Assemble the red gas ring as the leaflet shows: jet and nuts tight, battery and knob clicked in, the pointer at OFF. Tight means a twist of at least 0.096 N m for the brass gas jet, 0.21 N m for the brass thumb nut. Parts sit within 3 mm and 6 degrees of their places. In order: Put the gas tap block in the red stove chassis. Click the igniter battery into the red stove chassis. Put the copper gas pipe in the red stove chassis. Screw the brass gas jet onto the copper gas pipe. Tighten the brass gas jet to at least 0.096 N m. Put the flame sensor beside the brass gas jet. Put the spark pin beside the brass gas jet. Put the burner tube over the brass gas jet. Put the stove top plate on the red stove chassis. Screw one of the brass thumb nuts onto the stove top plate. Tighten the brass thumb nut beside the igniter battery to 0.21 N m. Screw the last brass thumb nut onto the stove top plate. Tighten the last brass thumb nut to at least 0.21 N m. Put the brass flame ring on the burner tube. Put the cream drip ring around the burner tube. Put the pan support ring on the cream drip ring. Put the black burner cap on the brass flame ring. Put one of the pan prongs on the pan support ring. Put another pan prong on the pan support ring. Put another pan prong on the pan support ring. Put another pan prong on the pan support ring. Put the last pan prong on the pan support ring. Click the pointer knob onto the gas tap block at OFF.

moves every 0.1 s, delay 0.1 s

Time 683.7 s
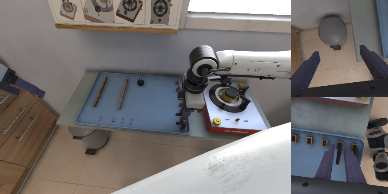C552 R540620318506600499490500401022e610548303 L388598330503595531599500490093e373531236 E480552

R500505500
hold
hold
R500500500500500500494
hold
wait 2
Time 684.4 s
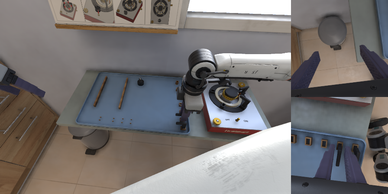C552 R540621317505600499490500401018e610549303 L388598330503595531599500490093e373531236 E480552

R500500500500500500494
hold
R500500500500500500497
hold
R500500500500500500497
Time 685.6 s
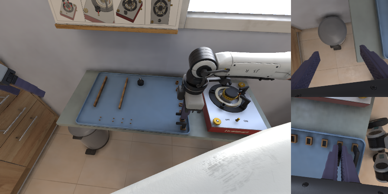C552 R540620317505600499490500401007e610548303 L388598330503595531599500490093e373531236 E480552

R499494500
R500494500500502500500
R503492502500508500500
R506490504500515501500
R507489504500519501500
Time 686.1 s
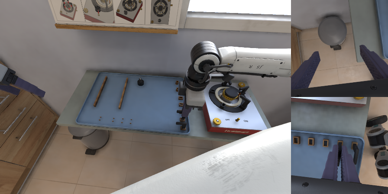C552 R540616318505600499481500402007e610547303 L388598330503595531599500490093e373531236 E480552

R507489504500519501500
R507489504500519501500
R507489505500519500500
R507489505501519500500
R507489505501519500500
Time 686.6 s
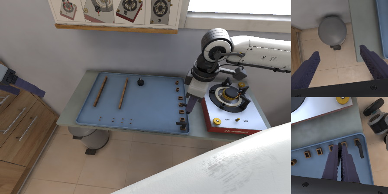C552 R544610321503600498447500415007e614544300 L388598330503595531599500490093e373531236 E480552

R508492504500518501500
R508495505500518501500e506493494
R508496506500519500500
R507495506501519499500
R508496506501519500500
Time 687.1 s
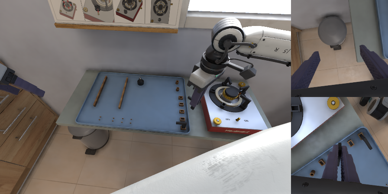C552 R549606323501600498421500439007e617541297 L388597330503595531599500490093e373531236 E480552

R508496506501519500500
R508496506500519500500
R507496506500519500500
R507496505501519500500
R508495505501519500500
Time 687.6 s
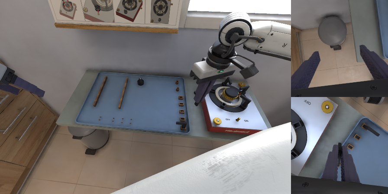C552 R553604327501600498404500472007e619540294 L388597330503595531599500490093e373531236 E480552

R508495506500519500500
R508496507500519500500
R507496506501518500500
R507495505501518500500
R507495506501519500500
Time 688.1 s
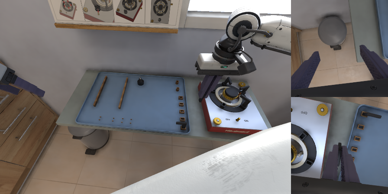C552 R557601330500600500401500511007e622539291 L388597330503595531599500490093e373531236 E480552

R508496506500519500500
R508497506500519500500
R508499507500519500500
R508500507500519500500
R507500506500519500500
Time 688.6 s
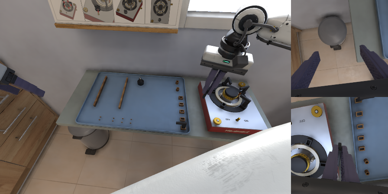C552 R562600334499600500411500546007e623539290 L388597330503595531599500490093e373531236 E480552

R508499506500519500500
R508499506500518500500
R508500506500519499500
R508500507500519499500
R508499507500519500500
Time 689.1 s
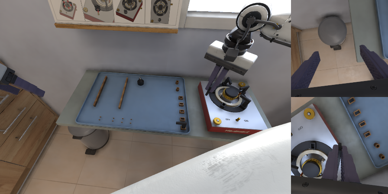C552 R566599337500600500434500575007e623539289 L388597330503595531599500490093e373531236 E480552

R508499506501519500500
R508499506501519500500e502495497
R508499506500518500500
R508500507500518500500
R508500506500519500500
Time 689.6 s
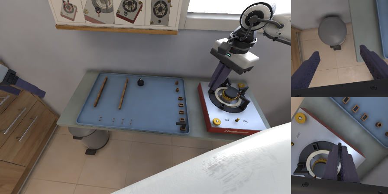C552 R570600340500600500461500592007e624538288 L388598330503595531599500490093e373532236 E480552

R508499507500519500500
R508499506500519500500
R507501506500518500500
R506501505500517500500
R505501504500517500500
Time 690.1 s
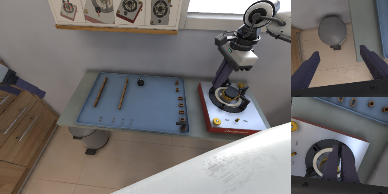C552 R574600343499600500496500600007e624538287 L388598330503595531599500490093e373532236 E480552

R505502504500517499500
R505502504500517499500
R505502504500517500500
R505502504501517500500
R505502504500516500500
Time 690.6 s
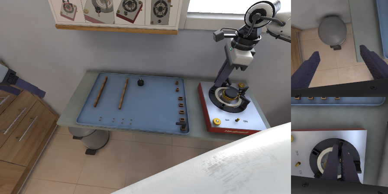C552 R577601346500600500529500596007e624539287 L388598330503595531599500490093e373532236 E480552

R503503503500510500500
R501505501
R500506499
R500505500
R500503500
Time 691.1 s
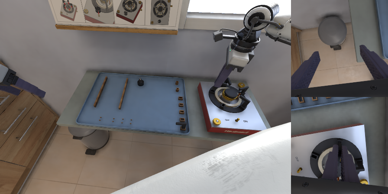C552 R578604347500600501540500592007e624539287 L388598330503595531599500490093e373532236 E480552

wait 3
R500500500
R500501500
hold
R499501500
R499501500
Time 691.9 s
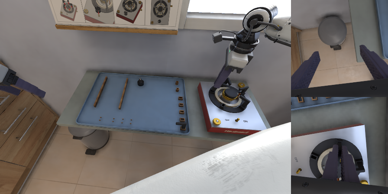C552 R578605346500600501540500592007e624539287 L388598330503595531599500490093e373532236 E480552

hold
R500501500
hold
R500501500
hold
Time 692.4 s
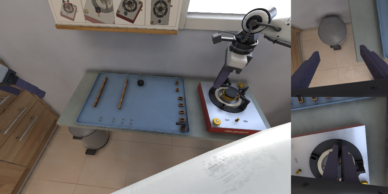C552 R578605346500600500540500592007e624539287 L388598330503595531599500490093e373532236 E480552

R500501500
hold
hold
R500500500
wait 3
R500500500
R500501500
hold
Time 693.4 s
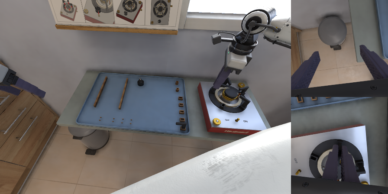C552 R578606346500600501540500592007e624539287 L388598330503595531599500490093e373532236 E480552

R500501500
hold
R500501499
hold
hold
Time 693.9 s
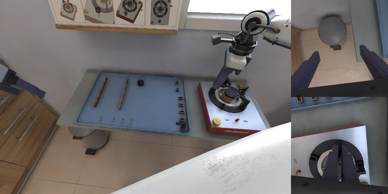C552 R578607346500600501540500592007e624539287 L388598330503595531599500490093e373532236 E480552

hold
R501501500
R501502500
R500502500
R500502500499500499500
R500503500
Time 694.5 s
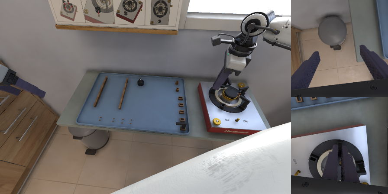C552 R578607346500600500540500592007e624539287 L388598330503595531599500490093e373532236 E480552

R500503500
R500502500
R500502500500500499500
hold
hold
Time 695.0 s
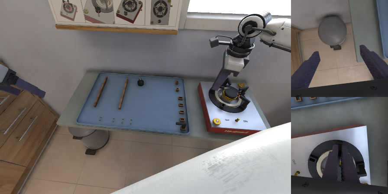C552 R578609346502600500540500592007e624540288 L388598330503595531599500490093e373532236 E480552

hold
hold
R500501500
hold
hold
R500502500
hold
hold
R500502500500500500515
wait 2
R501501500
hold
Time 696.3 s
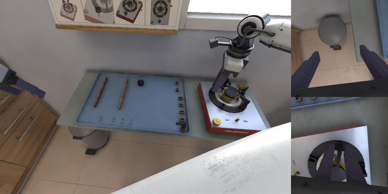C552 R578609346502600500540500592022e624540288 L388598330503595531599500490093e373532236 E480552

hold
hold
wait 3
R500497500
R500492500
R499489500
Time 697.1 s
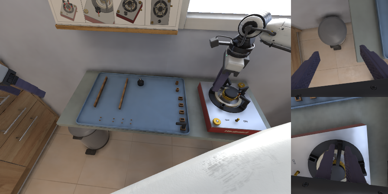C552 R578608346502600500540499592022e624540288 L388598330503595531599500490093e373532236 E480552

R499488500
R500487500
R500487500
R500491500
hold
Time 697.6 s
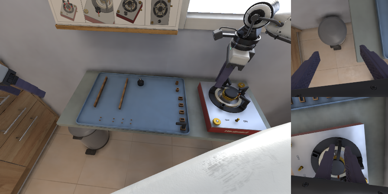C552 R578601346501600500540499592022e624539288 L388598330503595531599500490093e373532236 E480552

R500499501
hold
hold
R497500497500492500500
R493500494500484500500
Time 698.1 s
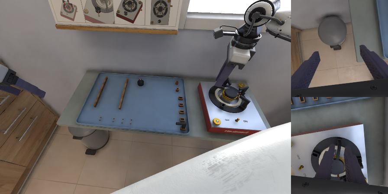C552 R578601346501600500535499594022e624539288 L388598330503595531599500490093e373532236 E480552

R492500494500481500500
R492500494500481501500
R492500494499481501500
R493500494499481500500
R492500494500481500500
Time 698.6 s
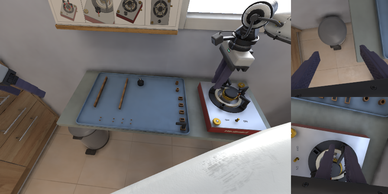C552 R574601343501600500503500600022e624539288 L388598330503595531599500490093e373532236 E480552

R492500493500481501500
R492500494500482501500
R492500494500482500500
R492500494500481500500
R492500494500481500500
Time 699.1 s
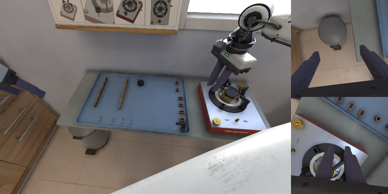C552 R569601340500600500468500595022e624539288 L388598330503595531599500490093e373532236 E480552

R492499495500481501500
R492499494500481501500
R493500493500482500500
R494501493499483500500e500497501 Le501500500
R494501492499483500500
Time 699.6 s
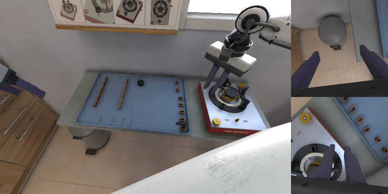C552 R565601336500600500434500575022e623539289 L388598330503595531599500490093e373531236 E480552

R494501492500483500500
R494502492499483500500
R494501492499483501500
R494501492499483501500
R494501492500483500500
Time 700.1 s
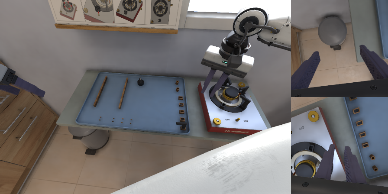C552 R562601332499600499413500550022e623539289 L388598330503595531599500490093e373531236 E480552

R493501492500483500500
R494501492499483500500
R494501492499482500500
R493501493500483500500
R493502492500483500500
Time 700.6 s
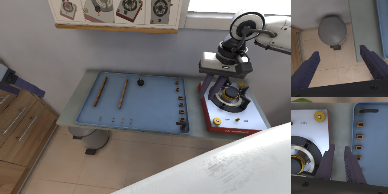C552 R558601327500600498402501519022e622539290 L388598330503595531599500490093e373531236 E480552

R494502492499483500500
R494501492499483501500
R494501492499482501500
R494501492500483500500
R494501493500483500500
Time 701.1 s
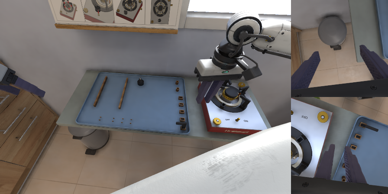C552 R555602323500600497401500488022e622540291 L388598330503595531599500490093e373531236 E480552

R494501493499483500500
R494501492499483500500
R494501492499483500500
R494501492500483500500
R494503492500482500500
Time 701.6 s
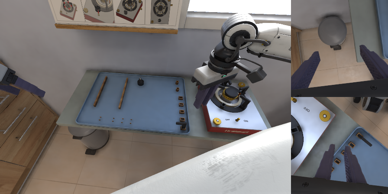C552 R551603319502600497411500454022e620541293 L388598330503595531599500490093e373531236 E480552

R493504493499482500500
R493505493499482500500e495499506
R494505493500482499500
R494504493500483499500
R494504492499483500500
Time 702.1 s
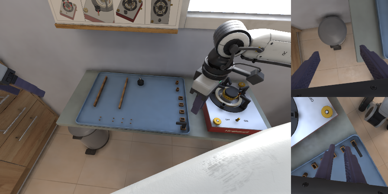C552 R548605315504600497430501429022e618541296 L388598330503595531599500490093e373531236 E480552

R494504493499482500500
R494504493500482500500
R494504493500482499500
R494504493499482499500
R494505493499483500500
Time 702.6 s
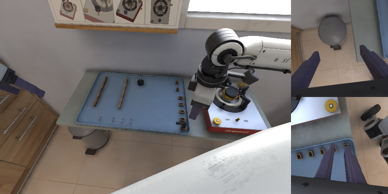C552 R545607311506600498458500409022e615542299 L388598330503595531599500490093e373531236 E480552

R494505493500483500500
R494504493500482500500
R494505493499483499500
R494508496499490499500
R494511499500497500500
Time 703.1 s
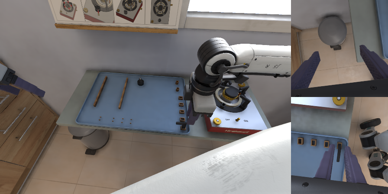C552 R541610307507600498489499401022e611545303 L388598330503595531599500490093e373531236 E480552

R494513500
R494512500
R497511500
R500509501
R501509500
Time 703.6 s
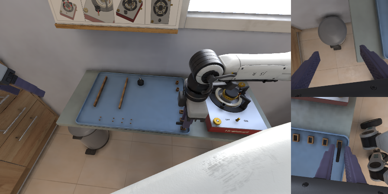C552 R539617307507600499489499401022e609548304 L388598330503595531599500490093e373531236 E480552

R500509500
R500509500
R501508500
R501505500
hold
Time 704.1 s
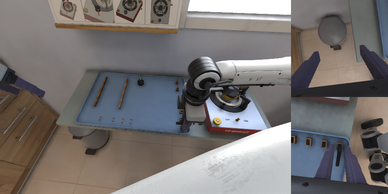C552 R539621307507600499489499401022e609550303 L388598330503595531599500490093e373531236 E480552

hold
R500500500500500500494
hold
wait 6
R500500500500500500494
hold
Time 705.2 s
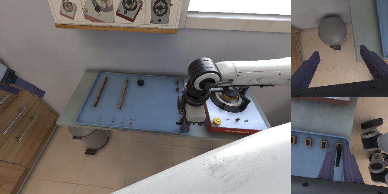C552 R539621307507600499489499401011e609550303 L388598330503595531599500490093e373531236 E480552

R500500500500500500496
hold
R500500500500500500497
hold
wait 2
R499497500
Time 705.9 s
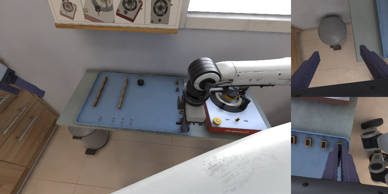C552 R539621307507600499489499401007e609550303 L388598330503595531599500490093e373531236 E480552

R499495500
R499494500
R499494500
R499493500
R500493501500501500500
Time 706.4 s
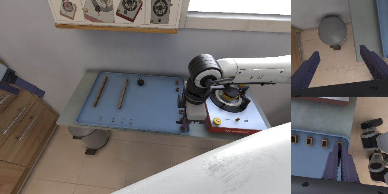C552 R539618307507600499489500401007e609549304 L388598330503595531599500490093e373531236 E480552

R504491502500508501500
R509490504501515501500
R510489504501518501500
R510489504500519501500
R510488504500519501500e511489490
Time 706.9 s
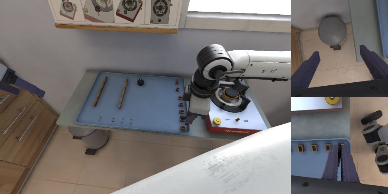C552 R543612309505600498464500407007e614546300 L388598330503595531599500490093e373531236 E480552

R510488504500519501500
R510489504500519501500
R511490504500519501500
R512491505501519500500
R512493505501519500500
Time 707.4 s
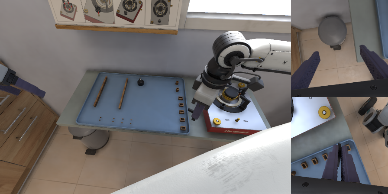C552 R549607311502600497433499426007e620542294 L388598330503595531599500490093e373531236 E480552

R512495506501518500500
R513495506501518500500
R513495506500519500500
R512495506500519500500
R512495506501519500500
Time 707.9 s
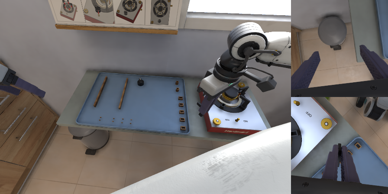C552 R555605314501600497413500451007e624540288 L388598330503595531599500490093e373531236 E480552

R513495506501518500500
R513495506501518500500
R513495506501519500500
R513495506501519500500
R513495506501519500500
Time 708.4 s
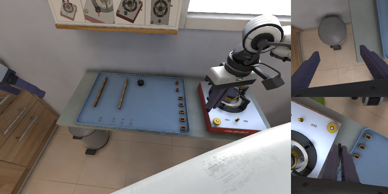C552 R563602318500600499401500489007e628537281 L388598330503595531599500490093e373531236 E480552

R513495506501519500500
R513496506500518500500
R514498506500519500500
R515500507500519500500
R516501507500519500500
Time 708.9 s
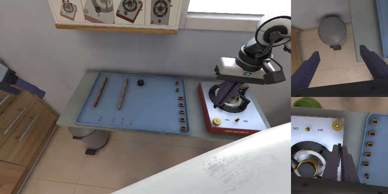C552 R570600321500600500402500522007e630535277 L388598330503595531599500490093e373531236 E480552

R517502507500519500500
R517502507500519500500
R517501507500519500500
R517501507500520499500
R515501507501518499500
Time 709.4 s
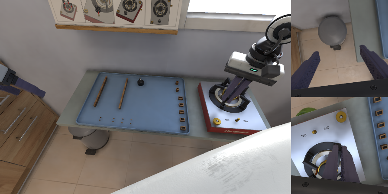C552 R579601325499600500417499555007e632533272 L388598330503595531599500490093e373531236 E480552

R509503505501511500500
R504506501
R501507500
R500506500
R499504500
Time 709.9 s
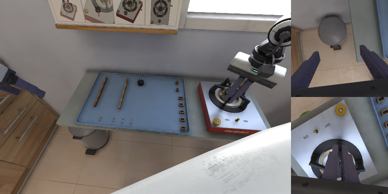C552 R582604326499600500425499566007e632533270 L388598330503595531599500490093e373531236 E480552

hold
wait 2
R500500501
hold
R500501500
hold
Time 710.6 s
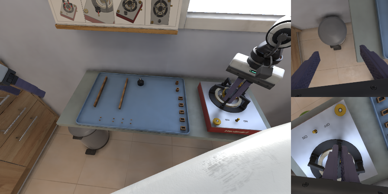C552 R582604327499600501425499566007e632533270 L388598330503595531599500490093e373531236 E480552

hold
R500501500
hold
R500501500
R500501500
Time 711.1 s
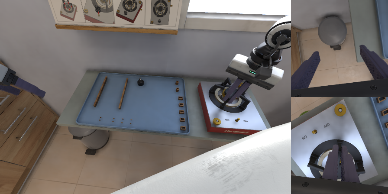C552 R582605327499600501425499566007e632533270 L388598330503595531599500490093e373531236 E480552

R500501500
R500501500
hold
R500502500
hold
hold
R500501500
hold
hold
R499501499
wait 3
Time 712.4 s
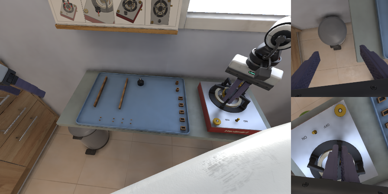C552 R582605326500600501425499566007e632533270 L388598330503595531599500490093e373531236 E480552

hold
hold
R499500499
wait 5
R500501500
hold
R500501500
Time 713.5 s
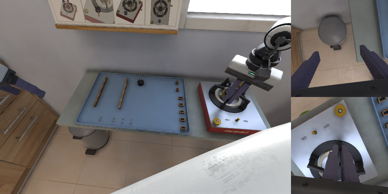C552 R582606326500600501425499566007e632533270 L388598330503595531599500490093e373531236 E480552

R500501500
R500502500499500500500
R500502500
R500503500
R501503500
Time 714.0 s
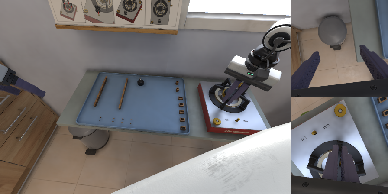C552 R582607326500600500425500566007e632533270 L388598330503595531599500490093e373531236 E480552

R501502501
R500502501
R500502500
R500502500500500501500
hold
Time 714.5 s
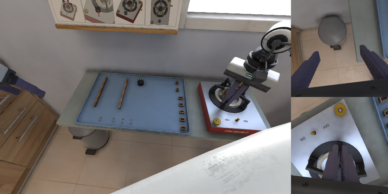C552 R582608327499600500425499566007e632533270 L388598330503595531599500490093e373531236 E480552

hold
R500500500
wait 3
R500501500
hold
R500502500
hold
hold
R500502500500500500515
hold
hold
